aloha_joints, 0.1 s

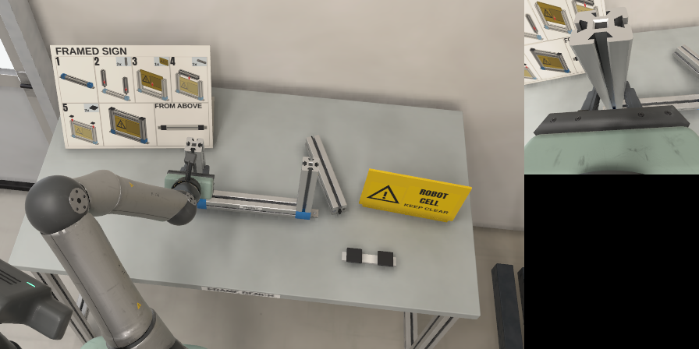R joints -54 34 -57 138 -23 -38 44, 558 22 167, 82 0 -57, 0 -100 0, 40. Torso joints 475. Camera -267 -197 1475, 54 4 -84, 10 -99 2
[-0.941, 0.600, -0.997, 2.408, -0.407, -0.671, 0.762, 0.36, 0.475]

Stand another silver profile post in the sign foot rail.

[-0.934, 0.618, -0.994, 2.411, -0.413, -0.695, 0.769, 0.27, 0.475]
